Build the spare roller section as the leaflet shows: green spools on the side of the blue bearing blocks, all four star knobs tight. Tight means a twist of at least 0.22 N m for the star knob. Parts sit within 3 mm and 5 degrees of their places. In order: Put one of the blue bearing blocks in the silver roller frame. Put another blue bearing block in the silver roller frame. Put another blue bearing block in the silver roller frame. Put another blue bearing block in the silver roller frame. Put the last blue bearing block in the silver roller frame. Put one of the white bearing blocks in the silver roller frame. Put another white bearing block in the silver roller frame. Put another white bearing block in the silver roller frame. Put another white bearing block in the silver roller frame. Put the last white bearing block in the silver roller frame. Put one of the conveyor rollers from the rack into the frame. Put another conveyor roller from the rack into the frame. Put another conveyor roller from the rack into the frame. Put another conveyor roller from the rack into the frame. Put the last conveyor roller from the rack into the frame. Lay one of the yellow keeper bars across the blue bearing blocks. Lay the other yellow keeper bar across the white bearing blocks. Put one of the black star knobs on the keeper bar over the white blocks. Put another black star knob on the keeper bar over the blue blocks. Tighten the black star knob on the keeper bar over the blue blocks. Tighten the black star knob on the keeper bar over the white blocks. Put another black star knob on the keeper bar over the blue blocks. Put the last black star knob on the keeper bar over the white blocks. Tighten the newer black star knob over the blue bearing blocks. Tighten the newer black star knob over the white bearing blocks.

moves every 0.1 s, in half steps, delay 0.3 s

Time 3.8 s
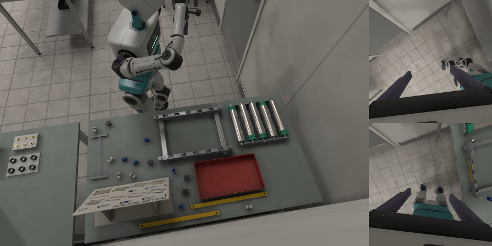C565 R498740490500600500473500404128e487697420 L524736581500600499473499404128e463691618

B560500500
B563500500
B565500499
B564500499
B561500500
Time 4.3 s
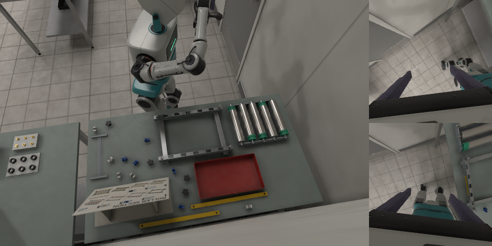C565 R528740481499600500473500404128e516697411 L553736573500600499473499404128e492691610

B555500500
B548500500
B540500500
B530500500
B519500500
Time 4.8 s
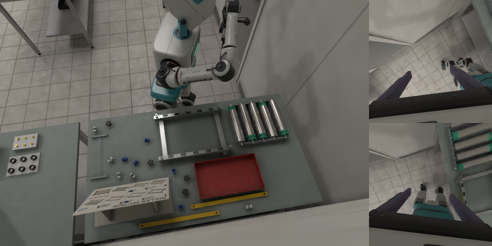C565 R557740473499600500473500404128e542697404 L582736564499600499473499404128e519691602

B507500499
B500500495
B499500487
B500500476
B501500466
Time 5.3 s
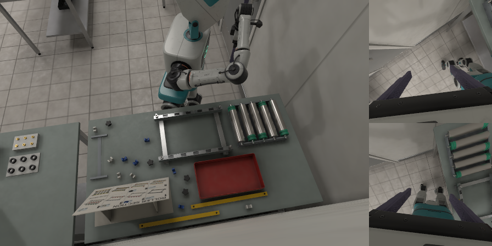C565 R567740470499600500473500404128e555697400 L594736561499600499472499404128e533691598

R500500498 L502500498 B501500458
L500500498 B500500450
B500500442
R500500498 L500500498 B500500435
L502500498 B500500430
